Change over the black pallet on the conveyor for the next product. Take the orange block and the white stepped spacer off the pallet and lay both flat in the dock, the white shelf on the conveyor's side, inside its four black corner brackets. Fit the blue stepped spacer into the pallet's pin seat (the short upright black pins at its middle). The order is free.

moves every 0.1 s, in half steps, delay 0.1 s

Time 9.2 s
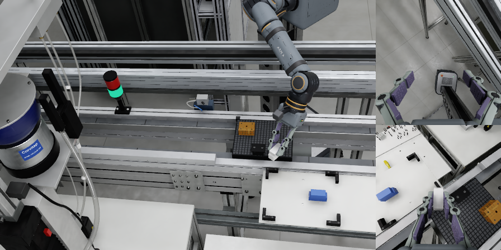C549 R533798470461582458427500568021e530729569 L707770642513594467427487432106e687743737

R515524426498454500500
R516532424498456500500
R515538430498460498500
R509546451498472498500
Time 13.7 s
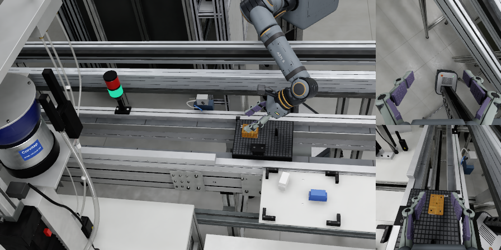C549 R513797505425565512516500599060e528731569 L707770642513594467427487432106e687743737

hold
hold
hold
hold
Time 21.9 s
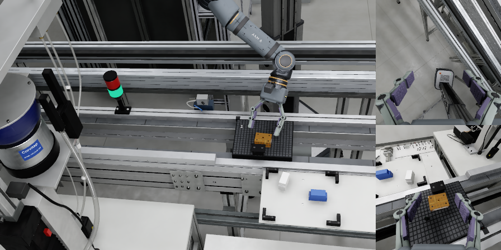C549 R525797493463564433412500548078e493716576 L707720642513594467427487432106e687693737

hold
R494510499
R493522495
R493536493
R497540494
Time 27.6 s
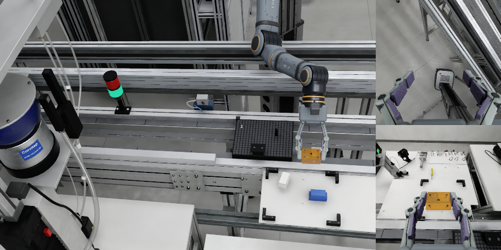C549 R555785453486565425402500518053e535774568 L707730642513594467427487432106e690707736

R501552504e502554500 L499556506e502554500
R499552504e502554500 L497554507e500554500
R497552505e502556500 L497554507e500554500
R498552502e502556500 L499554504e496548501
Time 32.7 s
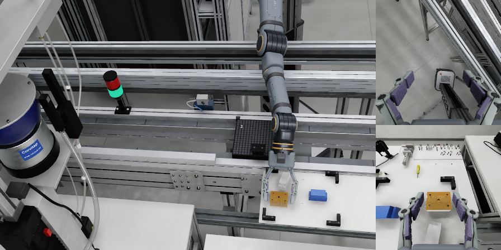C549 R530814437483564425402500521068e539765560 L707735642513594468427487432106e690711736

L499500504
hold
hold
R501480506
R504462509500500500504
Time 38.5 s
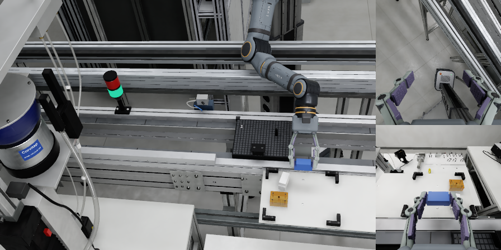C549 R548798462484557419402500520053e518783579 L707735642513594467427487432106e690711736

R446506624502530500500
R445516620502536500500
R448524612502538500500
R459534583502530500500
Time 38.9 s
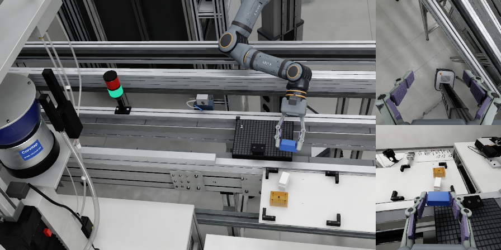C549 R540799481471557423406500535053e502777586 L707735642513594468427487432106e690711736

R473542552502520502500
R486542525
R494536511
hold
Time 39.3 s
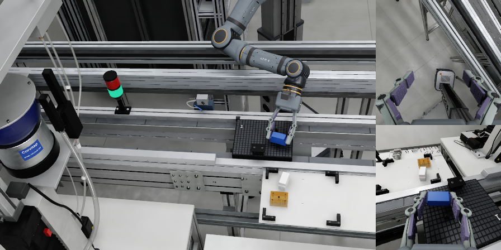C549 R536806489463557427411500545053e501779590 L707735642513594467427487432106e690711736

R497508505500500500521
hold
hold
hold
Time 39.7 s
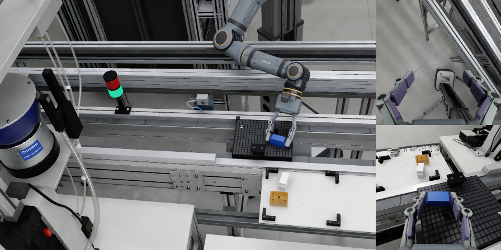C549 R536808490463557427411499545063e501779590 L707735642513594467427487432106e690711736

hold
hold
hold
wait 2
R498496500506500497500
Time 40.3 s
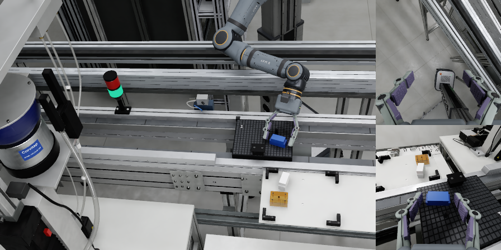C549 R536808490463557427411499545074e501779590 L707735642513594467427487432106e690711736

R498494498511500494500
R497490496522500488500
R497488494532500484500
R495486495539500480500
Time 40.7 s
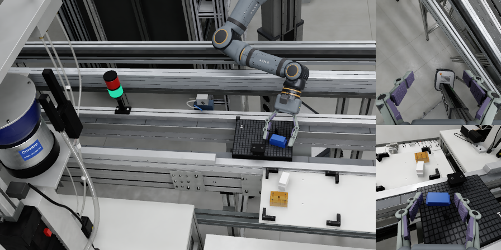C549 R536807489466566433411499545074e500776587 L707735642513594467427487432106e690711736

R495486495541500478500
R495490495543500478500
R495492495542500476500
R497494494544500475500
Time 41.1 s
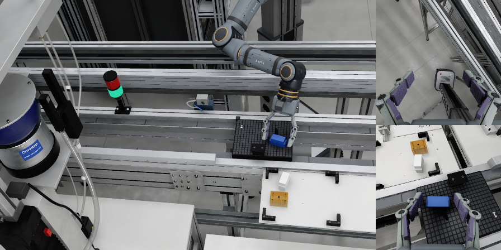C549 R535805488475583451411499545074e502771581 L707735642513594467427487432106e690711736

R497496494543500478500
R497498494543500478500
R497498496543498478500
R497498496541498478500
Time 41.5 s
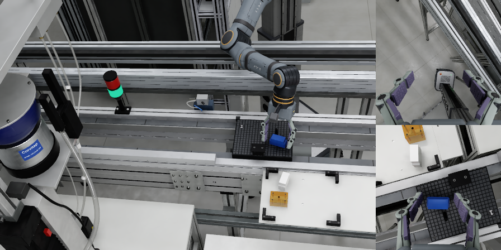C549 R534805486486595473411500545074e511771574 L707735642514594467427487432106e690711736

R500496498539498480500
R500496498532500484500
R502496500522500490500
R500496502513500493500
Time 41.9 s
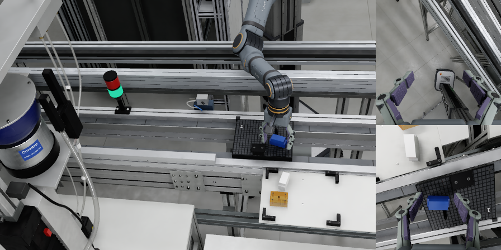C549 R534805485497600493411500545074e521768567 L707735642514594467427487432106e690711736

hold
hold
hold
hold
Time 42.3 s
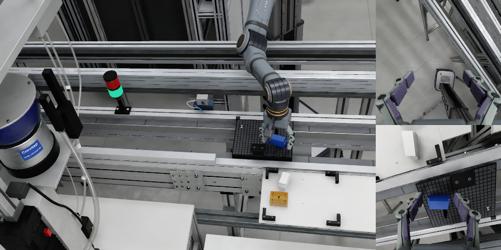C549 R534805485498600495411500545074e522768566 L707735642513594467427487432106e690711736

hold
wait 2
R500500502
hold
hold
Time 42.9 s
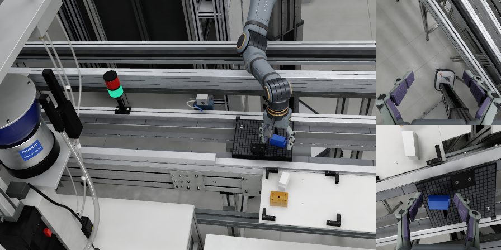C549 R534805485498600495411500545074e522768566 L707735642513594468427487432106e690711736

hold
R499508504
R499516506498502500471
R500516508
hold
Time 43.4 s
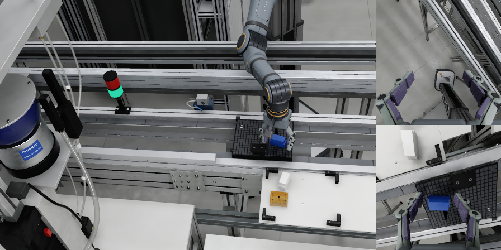C549 R534807485498600495411500545074e522769567 L707735642513594468427487432106e690711736

R499502504500500500500
hold
hold
hold
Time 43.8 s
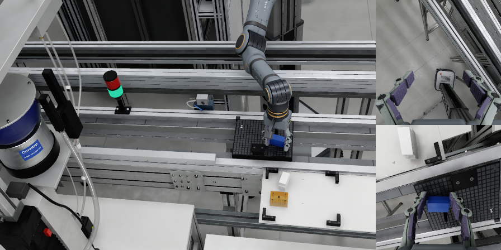C549 R534808486498600495411500545053e521769567 L707735642513594467427487432106e690711736

hold
R498496502
R498490502
R498482502
R498476502
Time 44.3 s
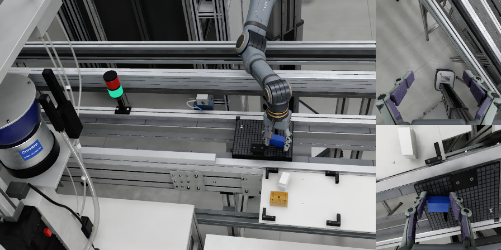C549 R534807486498600495411500545053e521768567 L707735642513594468427487432106e690711736

R499476504
R499482504
hold
hold
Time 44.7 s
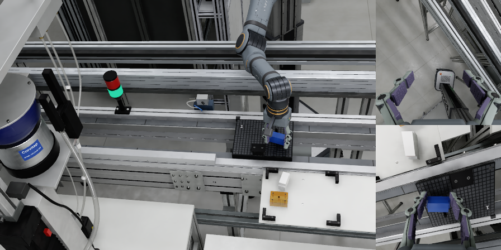C549 R534804486498600495411500545053e521768566 L707735642513594467427487432106e690711736

hold
hold
R491496508500494500500
R482496512500488500500
R471496518500482500500
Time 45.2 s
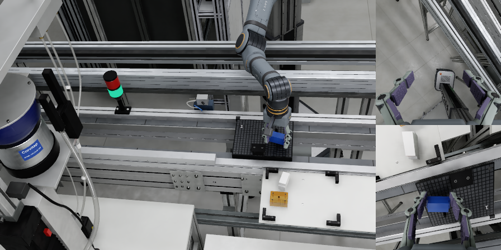C549 R533804486498600495410500543053e520767567 L707735642513594468427487432106e690711736

R466498523500478500500
R462498525500474500500
R464498525500474500500
R472498526502476498500
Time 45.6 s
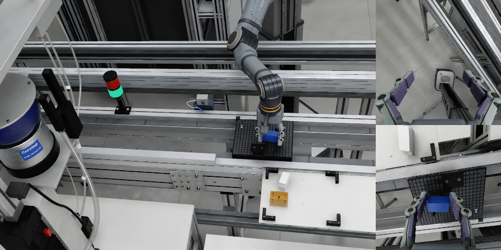C549 R527804489498600494405500531053e512766570 L707735642513594467427487432106e690711736

R483498528502478498500
R493498528502482500500
R501498526500486500500
R503498518500490500500
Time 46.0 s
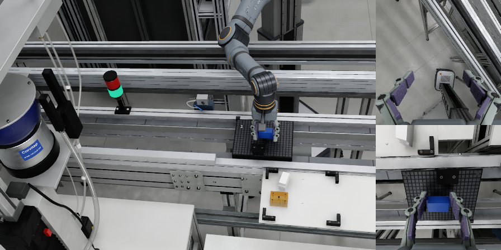C549 R525804493499600495402500520053e506764573 L707735642513594468427487432106e690711736

R502498512
hold
hold
hold
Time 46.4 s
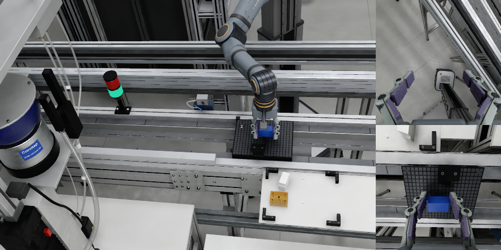C549 R526804494499600495402500518053e504763574 L707735642513594468427487432106e690711736

R501506504
R503512504500502500500
R503518504
R503516504
hold
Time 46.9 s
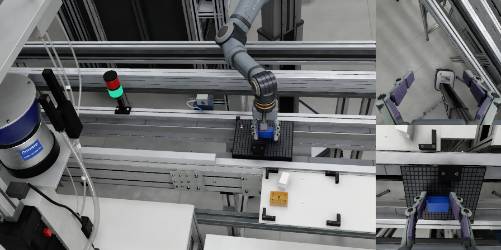C549 R526807494499600495402500518053e505765574 L707735642513594468427487432106e690711736

R501504504
hold
hold
hold
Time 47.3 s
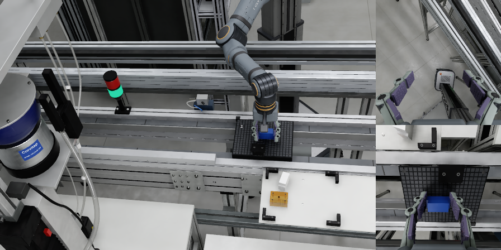C549 R526808494499600495402500518053e505765574 L707735642513594468427487432106e690711736

R501498504500500500514
R501498504500500500513
hold
R498498502
hold
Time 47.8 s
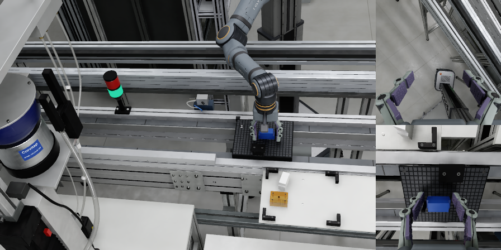C549 R526808494499600495402500518066e505765574 L707735642513594467427487432106e690711736

hold
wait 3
R500484502
R500468502498500500505
R500446500
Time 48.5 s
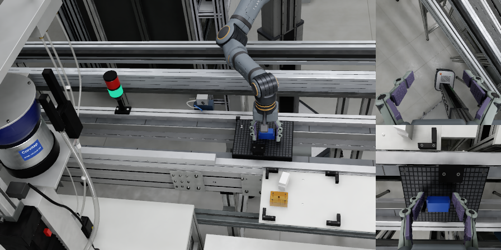C549 R526806494499600495402500518066e505764574 L707735642513594468427487432106e690711736

R502430498496500501518
R506412491488500502500
R513402483480498504521
R516400477474498505500
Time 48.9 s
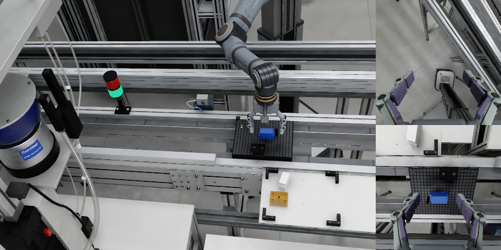C549 R527794492498599490402500518089e505761573 L707735642513594468427487432106e690711736

R518406476472498505517
R515424481476500504500
R512444486482500503500
R505468493
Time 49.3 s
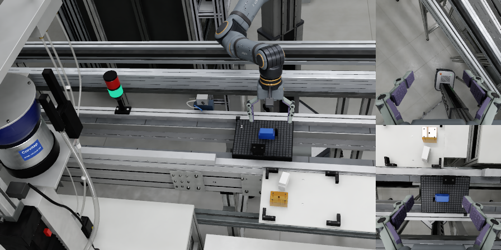C549 R530781489495597476402500518106e505758571 L707735642513594467427487432106e690711736

R502484498
hold
hold
hold
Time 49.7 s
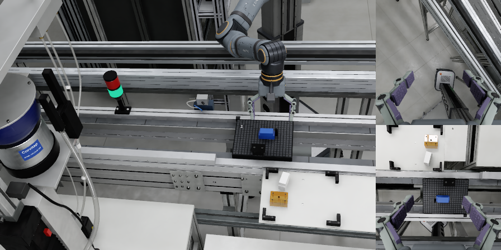C549 R530779488495597475402500518106e505758571 L707735642513594468427487432106e690711736

hold
hold
hold
hold
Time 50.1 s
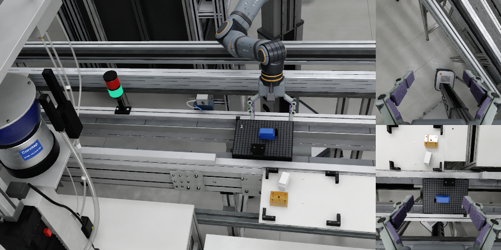C549 R530779488495597475402500518106e505758571 L707735642513594467427487432106e690711736

hold
hold
hold
hold
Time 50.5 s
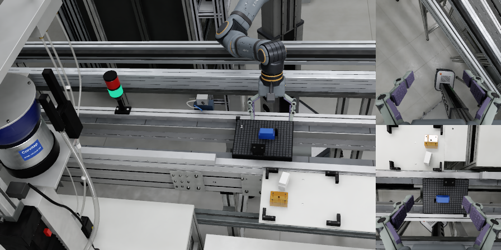C549 R530779488495597475402500518106e505758571 L707735642513594467427487432106e690711736

done
